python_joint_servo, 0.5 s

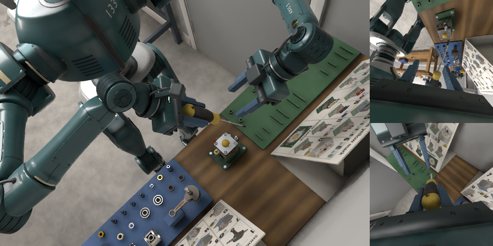R joints 97 30 -81 120 -103 66 -139, 413 40 276, 36 52 -78, 81 -59 -1, 33. L joints 74 43 -60 88 -59 98 110, 437 134 244, -37 -59 -72, 85 -52 -1, 60. Torso joints 481. Base. Camera 692 -94 888, -42 14 -89, 66 72 -20
right.servo_j([1.693, 0.516, -1.414, 2.095, -1.791, 1.160, -2.420])
right.gripper.move(0.033)
left.servo_j([1.299, 0.744, -1.046, 1.535, -1.023, 1.707, 1.913])
left.gripper.move(0.060)
torso.move(0.481)
base.move(0.000, 0.000, 0.000)

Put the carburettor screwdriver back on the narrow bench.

right.servo_j([1.693, 0.518, -1.415, 2.098, -1.796, 1.158, -2.430])
right.gripper.move(0.000)
left.servo_j([1.351, 0.586, -1.053, 1.497, -0.990, 1.678, 1.986])
